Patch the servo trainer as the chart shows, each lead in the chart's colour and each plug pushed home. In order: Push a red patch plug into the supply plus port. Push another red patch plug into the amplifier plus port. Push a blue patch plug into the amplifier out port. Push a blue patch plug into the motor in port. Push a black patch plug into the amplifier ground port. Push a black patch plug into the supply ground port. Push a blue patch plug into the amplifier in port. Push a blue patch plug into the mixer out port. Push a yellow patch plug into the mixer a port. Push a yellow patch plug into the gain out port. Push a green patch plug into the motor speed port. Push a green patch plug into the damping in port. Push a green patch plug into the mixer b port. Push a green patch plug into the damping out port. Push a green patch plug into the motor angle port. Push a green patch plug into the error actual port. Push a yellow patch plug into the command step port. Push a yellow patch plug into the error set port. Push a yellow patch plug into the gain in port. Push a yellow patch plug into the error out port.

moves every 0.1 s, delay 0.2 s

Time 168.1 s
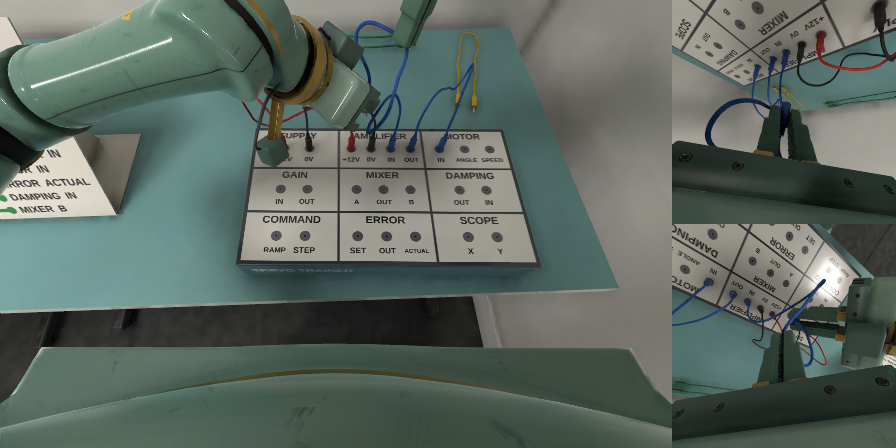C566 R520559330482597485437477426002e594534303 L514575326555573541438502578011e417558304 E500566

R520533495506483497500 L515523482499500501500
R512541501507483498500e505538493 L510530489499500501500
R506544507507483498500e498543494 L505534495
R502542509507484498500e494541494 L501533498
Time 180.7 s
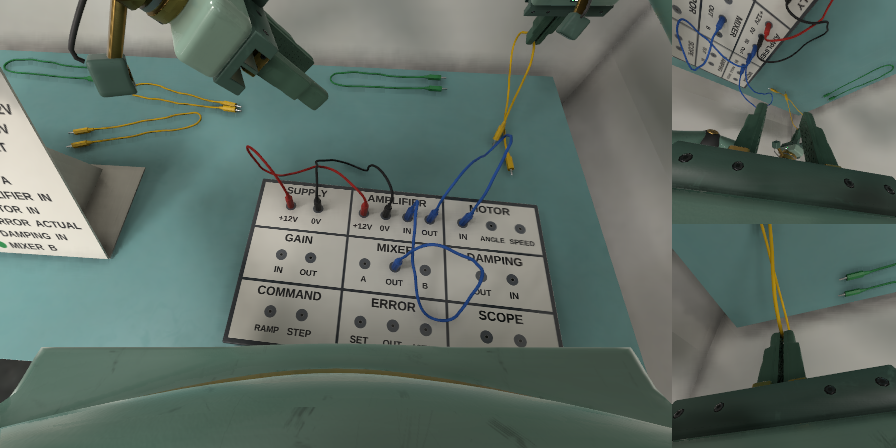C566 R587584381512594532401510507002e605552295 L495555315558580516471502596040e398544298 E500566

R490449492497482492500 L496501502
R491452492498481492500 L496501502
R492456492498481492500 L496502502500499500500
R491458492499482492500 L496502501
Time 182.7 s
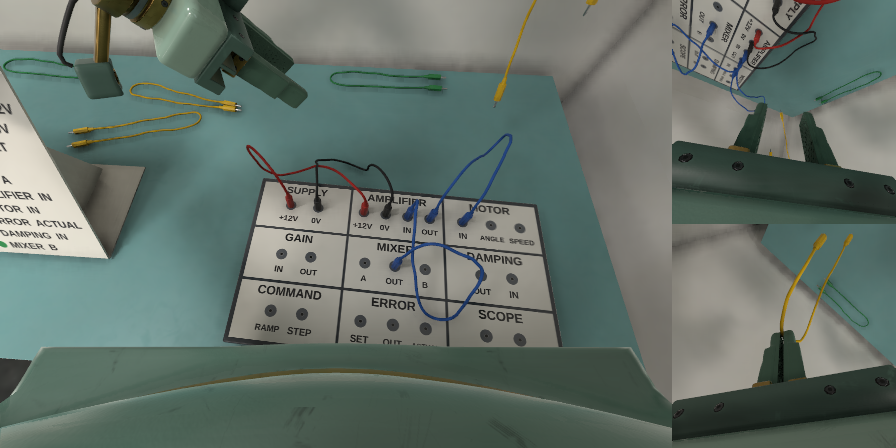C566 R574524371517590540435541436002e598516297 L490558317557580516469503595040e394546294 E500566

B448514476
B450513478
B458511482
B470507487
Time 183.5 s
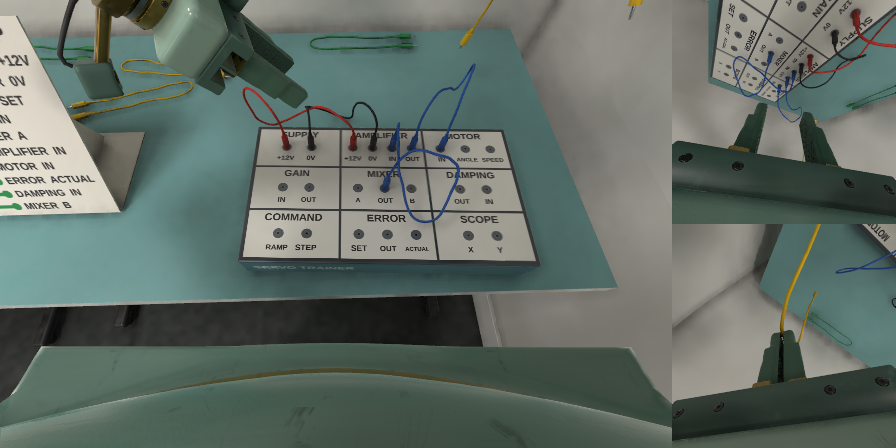C566 R574523371517590541435542436002e599517299 L490557318557580517469502595040e394546296 E500566

hold
hold
hold
hold
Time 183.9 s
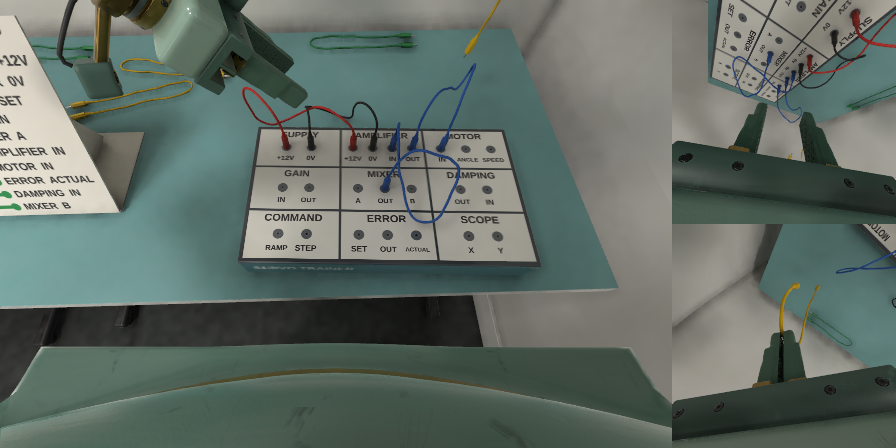C566 R574523371517590541435541436002e599517299 L490557318557580517469502595040e394546296 E500566

hold
hold
hold
hold
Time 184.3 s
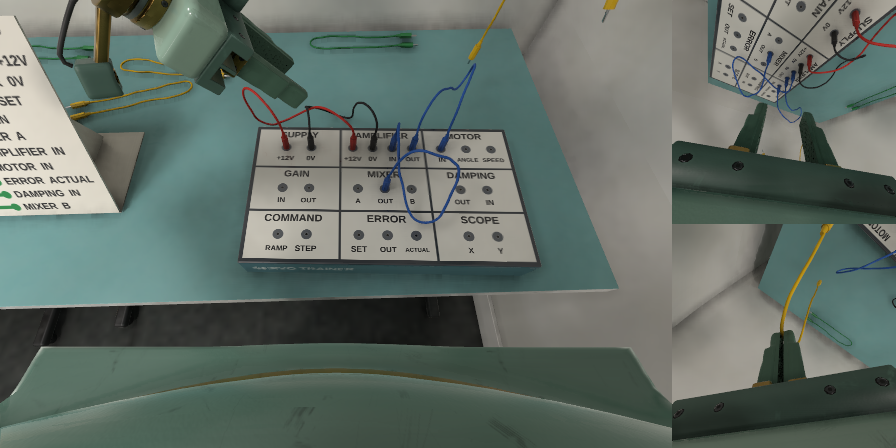C566 R574523371517590541435541436002e599517299 L490557318557580517469502595040e394546295 E500566

hold
hold
hold
hold
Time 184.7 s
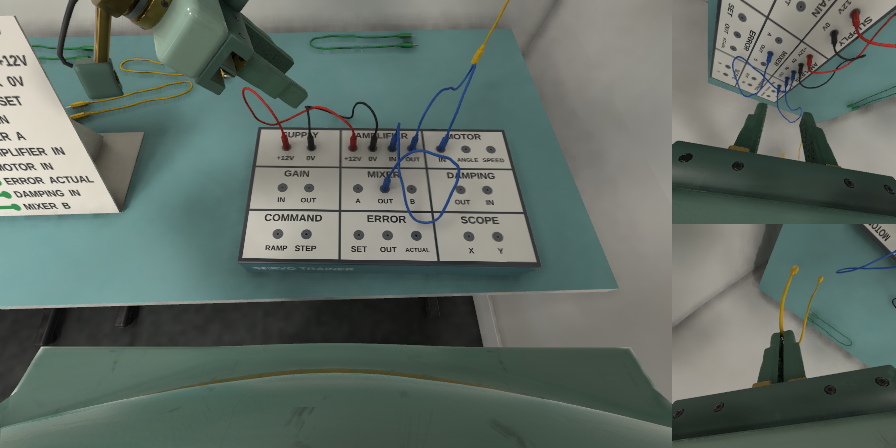C566 R574523371517590541435541436002e599517299 L490557318557580517469502595040e394546295 E500566

hold
hold
hold
hold
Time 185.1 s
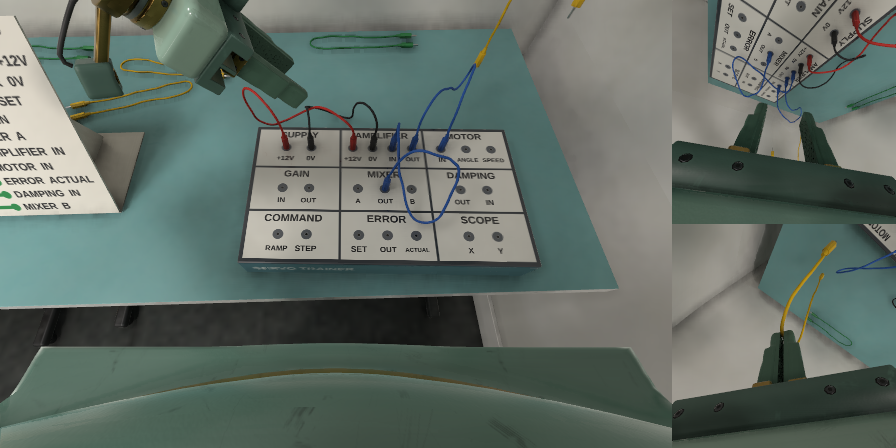C566 R574523371517590541435541436002e599517299 L490557318557580517469502595040e394546295 E500566

hold
hold
hold
hold
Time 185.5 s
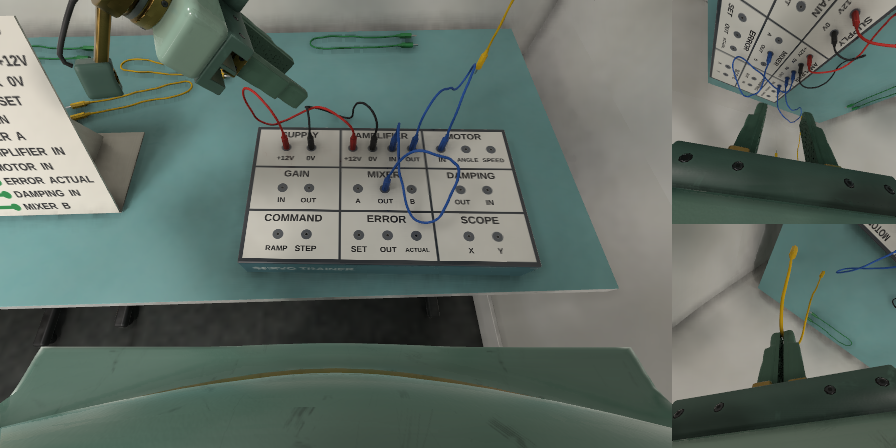C566 R574523371517590541435541436002e599517299 L490557318557580517469502595040e394546295 E500566

R491494492501497499500e504493496 L499500499
R480488483501493497500e506486492 L498500499
R468483475502489496500e504482492 L497499499
R460480470502487495500e499475491 L496498498
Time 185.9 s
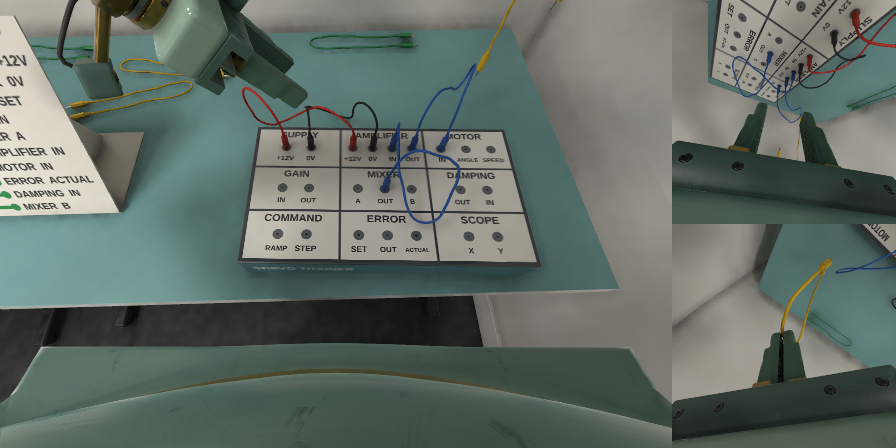C566 R571521369517589542438543434002e600513297 L490557317557580517469502595040e393546295 E500566

R456480468502486495500e496474492 L496498498
R456481468502486496500 L495499498
R455482467503486496500 L496500498
R456482466503486495500 L497500499500501500500
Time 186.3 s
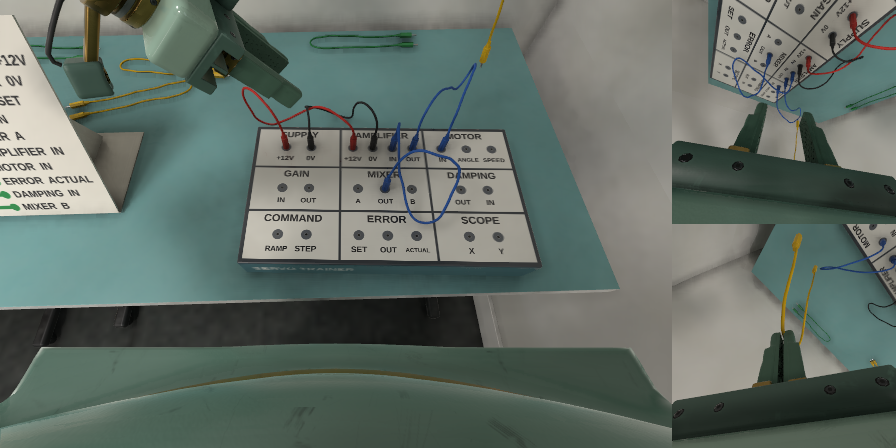C566 R553513356514586549456550425002e599505294 L488557317558580517469502595040e392546294 E500566

R456481466504486496500e488474492 L500499500
R457481467504485496500 L503499500
R458481469504485496500 L505499501
R458481470504485497500 L504499502
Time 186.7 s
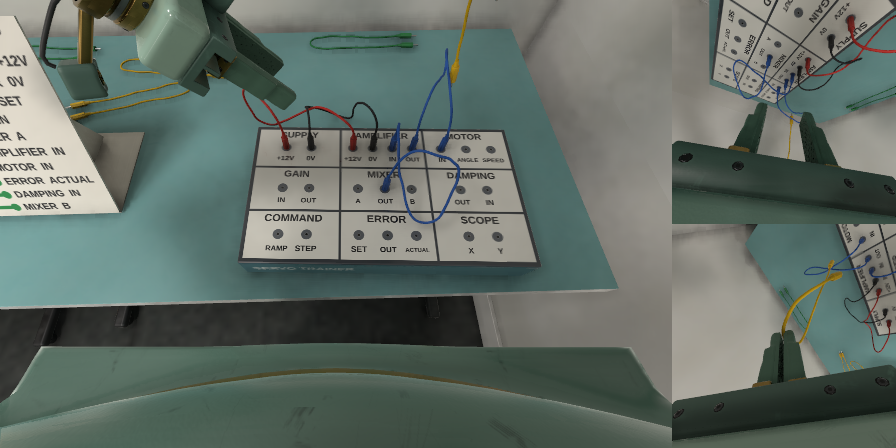C566 R537507344510582556473556422002e594495291 L487557317558580516470502595040e392547294 E500566

R456482469505486497500 L504500502
R456482469505486497500 L504500501
R459484471505486497500e475488500 L504500500
R465486475504488498500e478492501 L504500500
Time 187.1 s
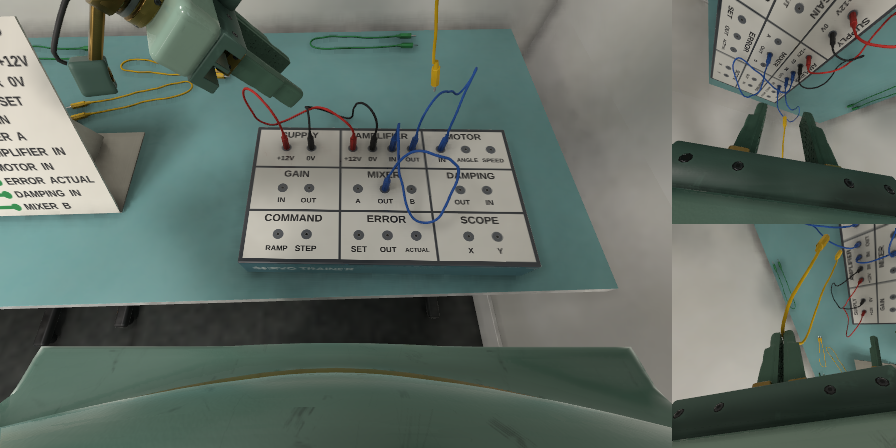C566 R519500331503578562493562422002e585487290 L489558318558580516470502595040e394547295 E500566

R473489481503491499500 L503500500
R480491486503493499500 L502500500
R489495492502496500500
L501500500
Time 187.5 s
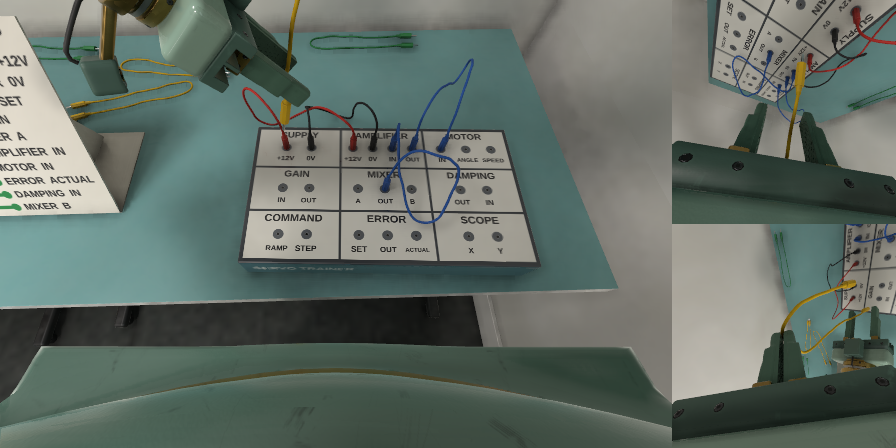C566 R506494322495575566507566425002e577483290 L491558318558580516470502595040e395547296 E500566

hold
hold
L500499499
hold
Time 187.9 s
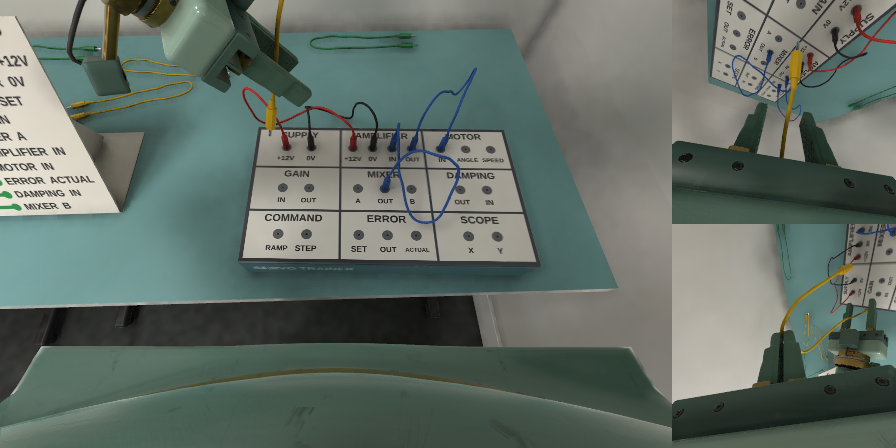C566 R504494321493574567508567426002e576483290 L491558319558580516470503595040e395547296 E500566

hold
hold
hold
hold
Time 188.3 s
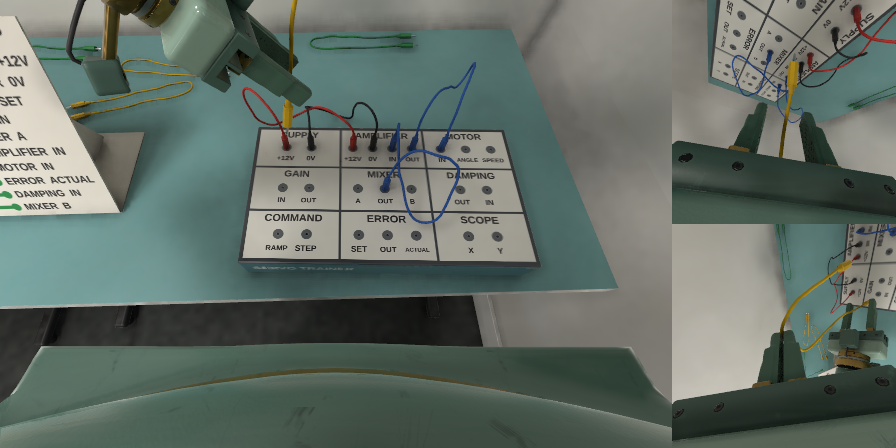C566 R504494321493574567508567426002e576483290 L491558319558580516470502595040e395547296 E500566

hold
hold
hold
hold
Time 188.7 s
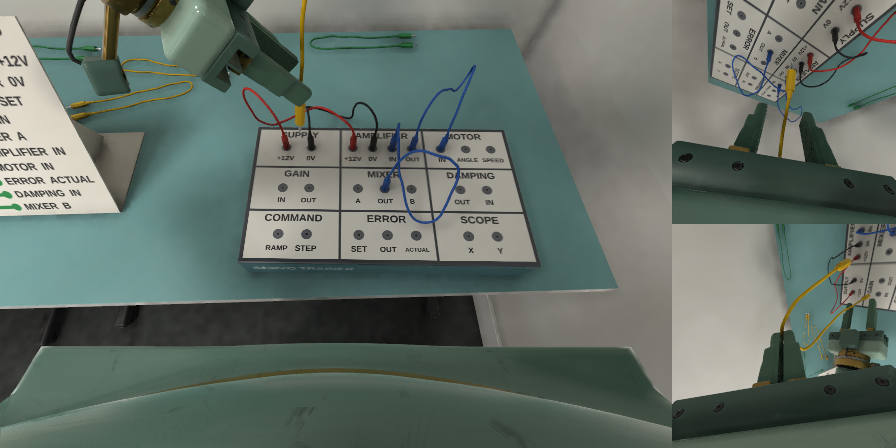C566 R504494321493574567508567426002e576483290 L491558319558580516470502595040e395547296 E500566

hold
hold
hold
hold
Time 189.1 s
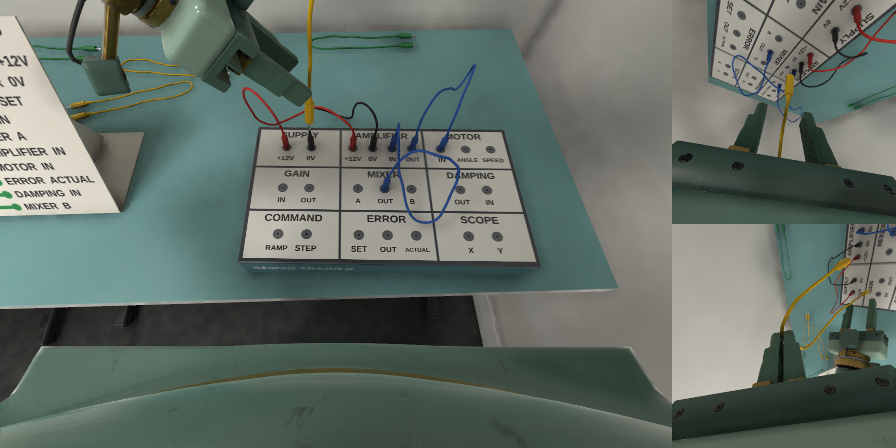C566 R504494321493574567508567426002e576483290 L491558319558580516470502595040e395547296 E500566

hold
hold
hold
hold
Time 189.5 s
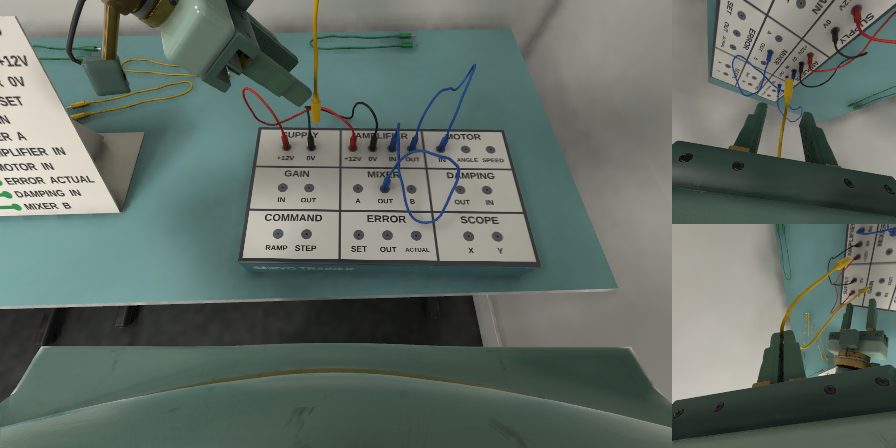C566 R504494321493574567508567426002e576483290 L491558319558580516470502595040e395547296 E500566

hold
hold
hold
hold
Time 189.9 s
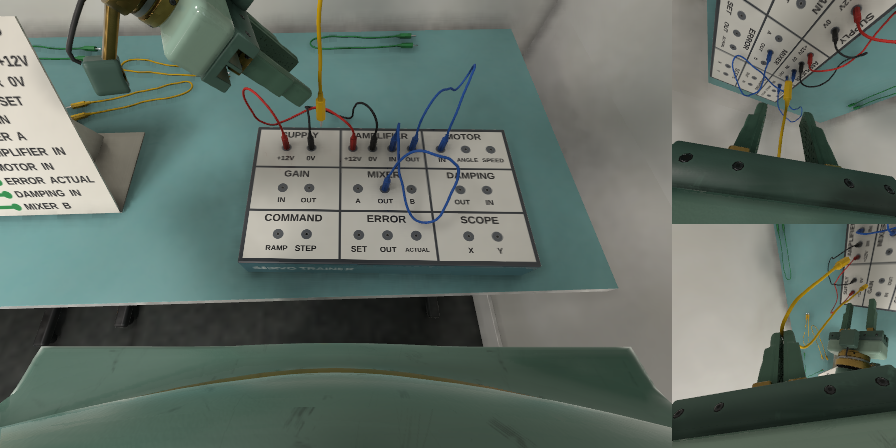C566 R504494321493574567508567426002e576483290 L491558319558580516470502595040e395547296 E500566

hold
hold
hold
hold
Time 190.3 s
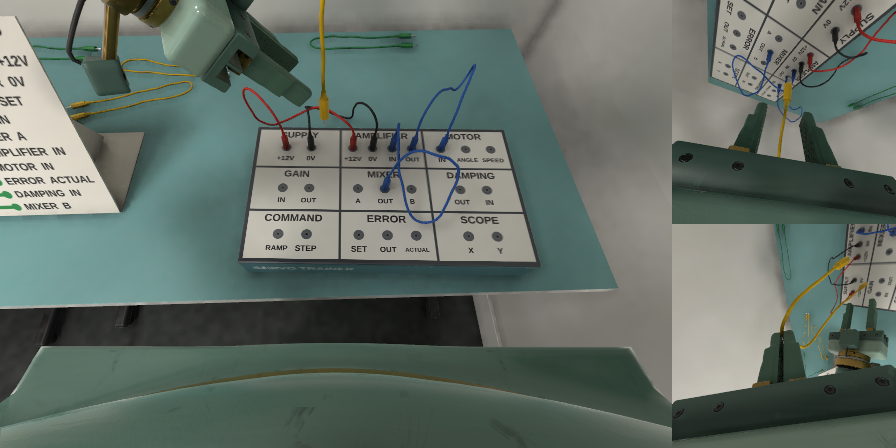C566 R504494321493574567508567426002e576483290 L491558319558580516470502595040e395547296 E500566

hold
hold
hold
hold
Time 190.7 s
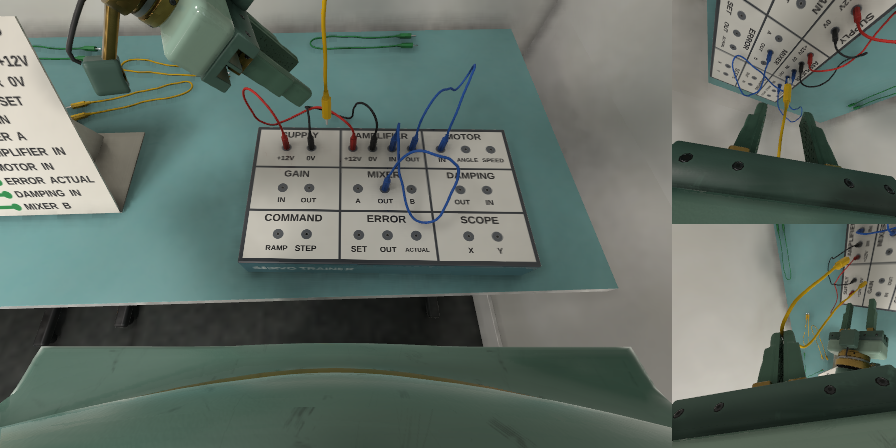C566 R504494321493574567508567426002e576483290 L491558319558580516470502595040e395547296 E500566

hold
hold
hold
hold
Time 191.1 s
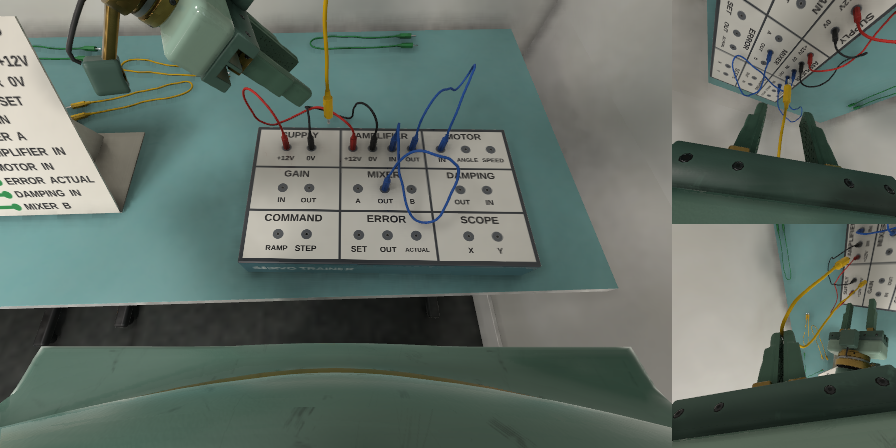C566 R504494321493574567508567426002e576483290 L491558319558580516470502595040e395547296 E500566

hold
L505512501
L510524504
L514528507
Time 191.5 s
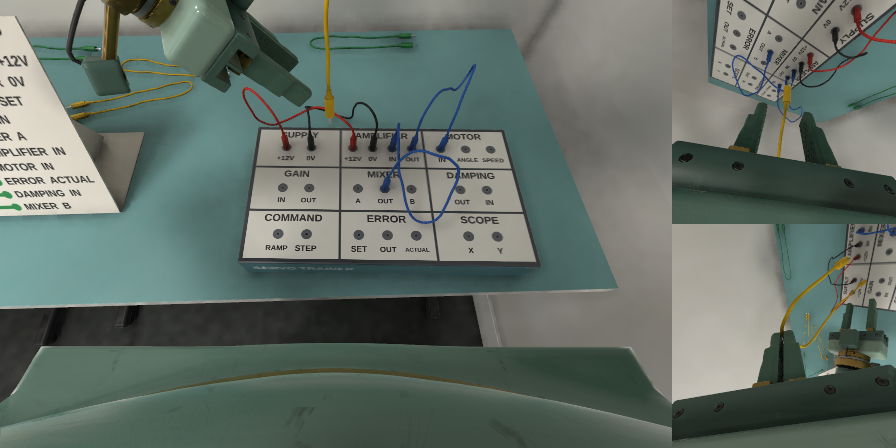C566 R504494321493574567508567426002e576483290 L492559319558580516470502595040e395548296 E500566

L515524508500500501500
L515517507
L513509505
L508503502
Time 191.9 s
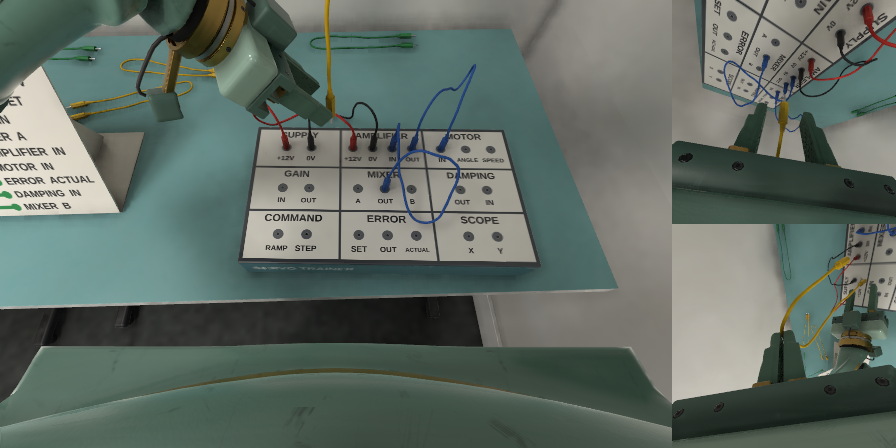C566 R504494321493574567508567426002e576483290 L498570322557581516470503595040e401555298 E500566

hold
hold
hold
hold
L500499500500500500460
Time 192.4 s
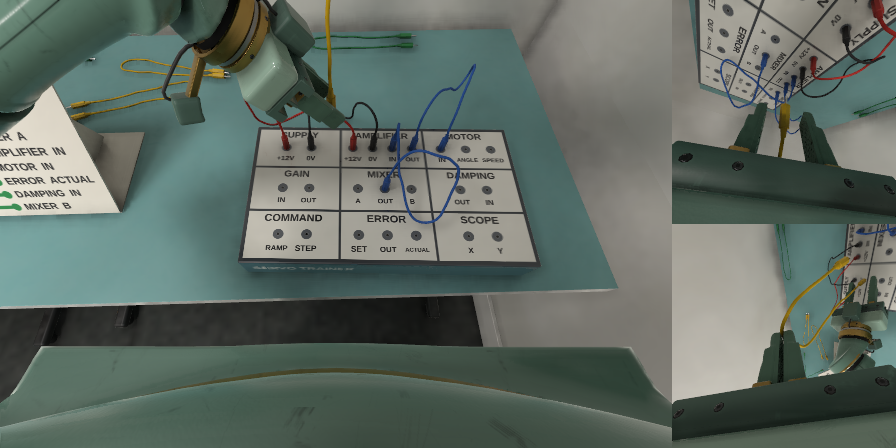C566 R504494321493574567508567426002e576483290 L500571323557581516470502595040e403555299 E500566

hold
hold
hold
hold
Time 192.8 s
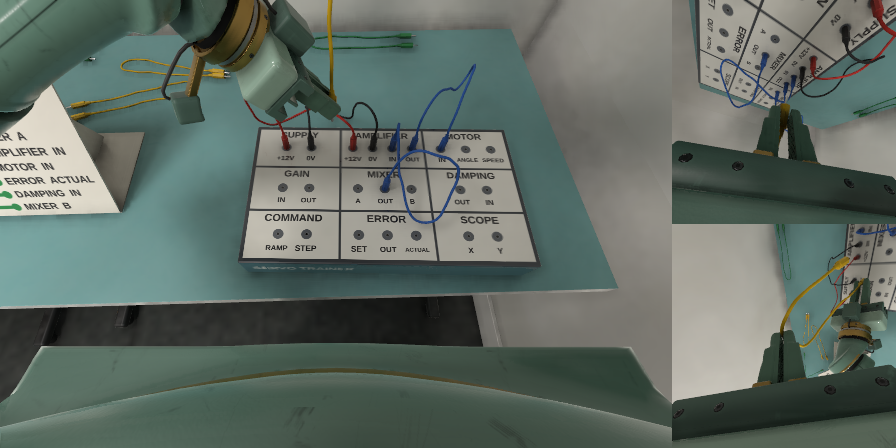C566 R504494321493574567508567426002e576483290 L500570323557581516470502595010e403555299 E500566

hold
R503502499500495499500 L502501498
R506506498501490498500 L504502497
R511510498502486498500 L507504496
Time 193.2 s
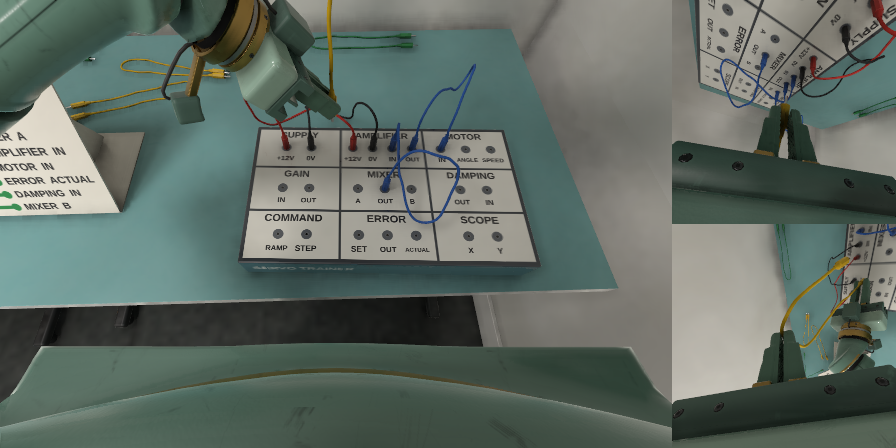C566 R505494320492574567511567427002e577484291 L500571323557581516470502595010e403555299 E500566

R513512498503484497500 L509505495
R514514498503482497500 L510507494
R514515498503481497500 L510507494
R514516498502482497500e516538514 L509507495
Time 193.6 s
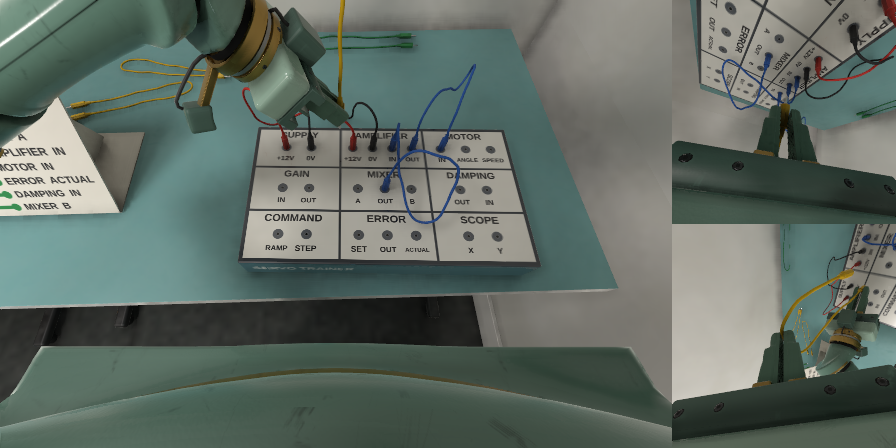C566 R510499319479572566529569434002e585495296 L503573321557581516470502595010e405557300 E500566

R513515498503482497500 L508507495
R511515499503482497500 L507507496
R510515498503481498500 L507508496e508509502
R510516499504481498500 L507509496e507510501
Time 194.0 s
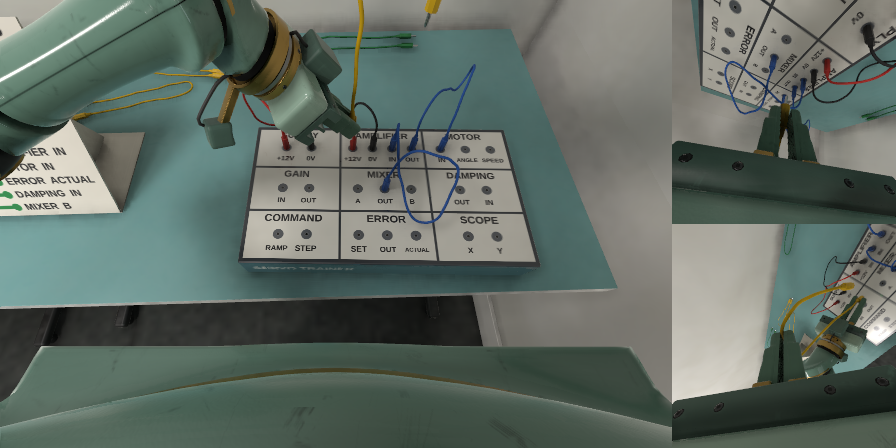C566 R516507319463570561550570450002e591511301 L507577319557581516470502595010e408559300 E500566

R509517499504482498500 L506510497e506509499
R508516499504482498500 L504510498500499501500
R508517499504482499500 L504511497
R507518501504482499500 L504511498500500500500
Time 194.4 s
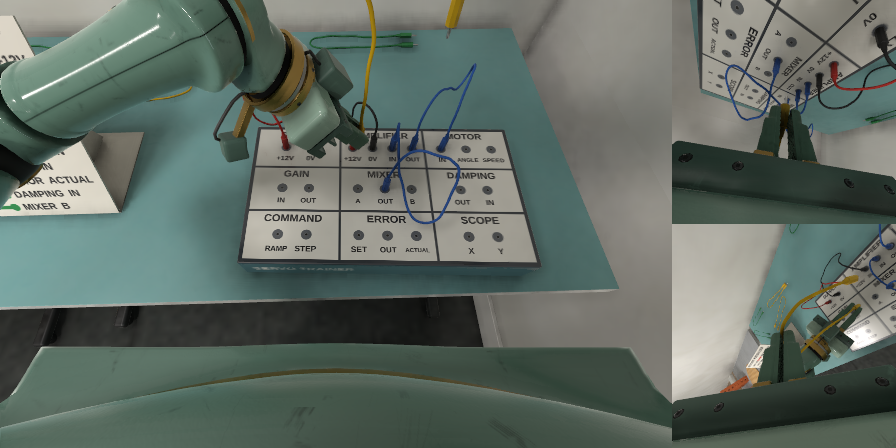C566 R520513318450568554562571467002e594528303 L509580318556581516469502595010e411562300 E500566

R505518502504482499500e503535498 L503511499
R503517501504482499500 L501511499
R503517500504482500500 L501512498
R503517501504481501500 L501512499
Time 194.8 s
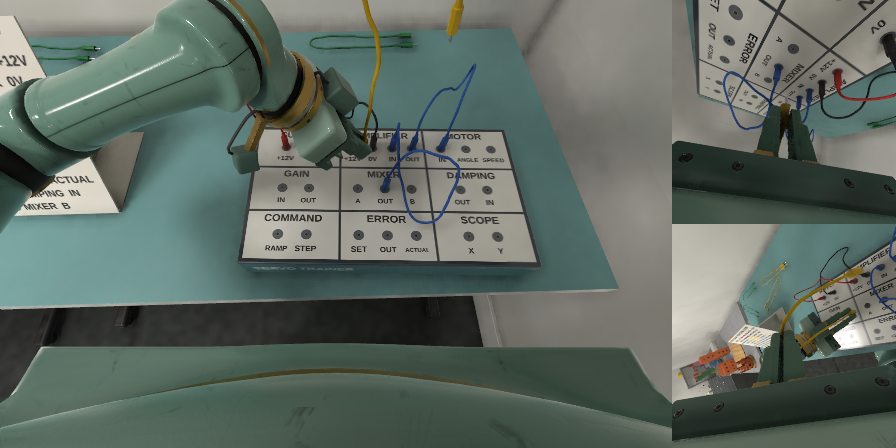C566 R523520319438566543568572489002e595543302 L511585317556581516469503595010e411566299 E500566

R503517502504481501500 L501511499
R503517502504482500500e499525493 L501511499
R502517500504482500500e500521493 L501511499
R503515500504482501500e500519493 L500511499
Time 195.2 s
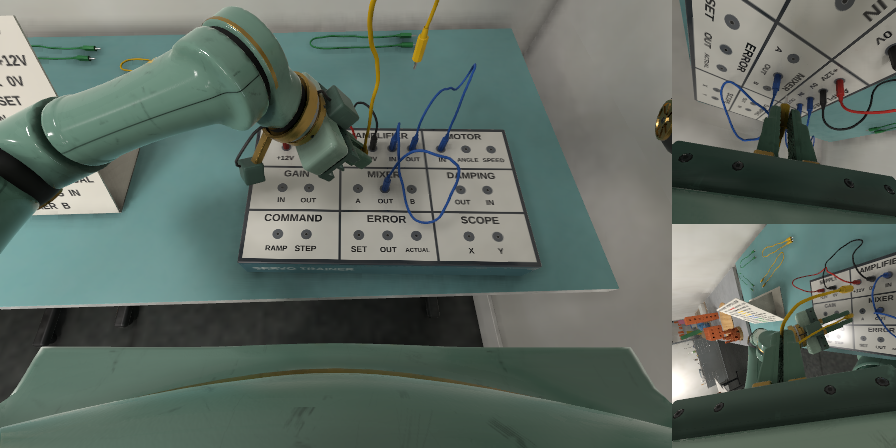C566 R524529320426563526567573515002e593556300 L511591317556581516469502595010e411569297 E500566

R502514500503481502500e500516494 L500511499
R502513501503481502500e499513495 L499511500
R503513501504482502500e500510496 L499511500
R502511501503484502500e502506496 L499510500
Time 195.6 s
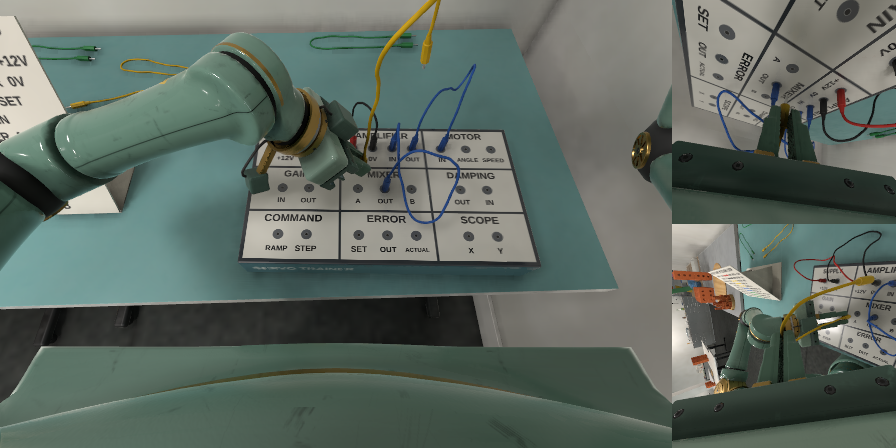C566 R525534320421560510559573533002e592563298 L511595317556581516469503595010e411573295 E500566

R502510501503485502500e501504497 L499509499
R501508500502488501500e500503499 L499507498
R500506500501492501500e501502499 L499505499
R500503500501496501500 L500503499
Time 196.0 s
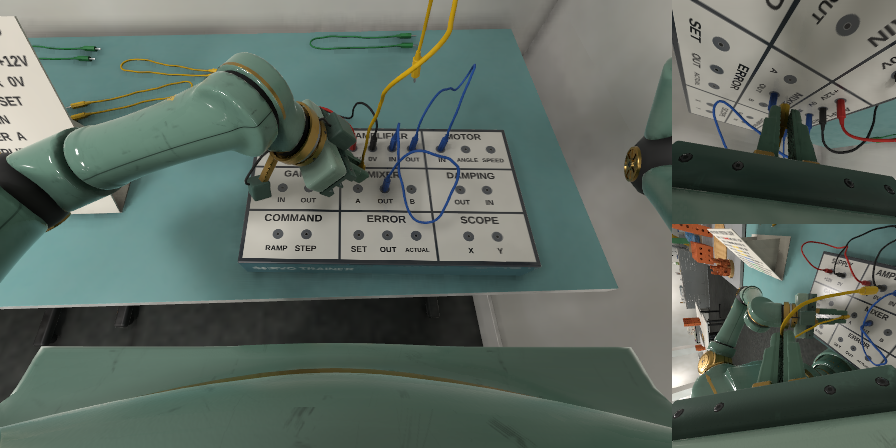C566 R526539321418558495549573548002e593565297 L511599317556581516469502595010e411575293 E500566

hold
hold
hold
hold
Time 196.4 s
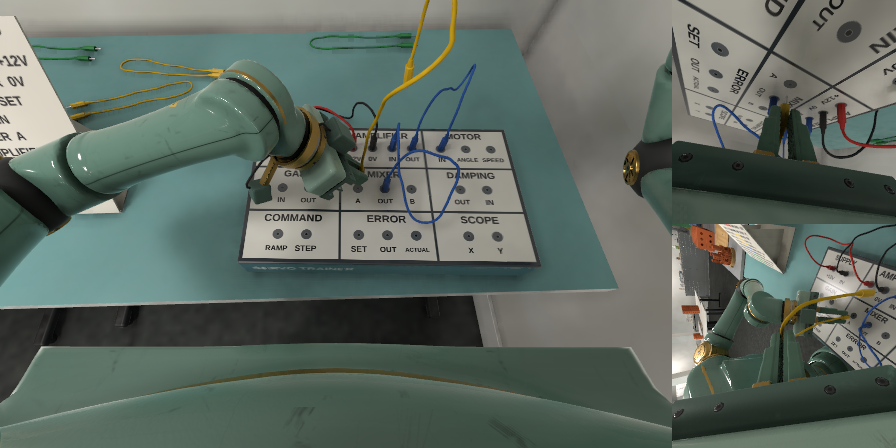C566 R526540321418557492546573550002e593566296 L511600317556581516469503595010e411576293 E500566

R500499499500499500500
hold
hold
hold
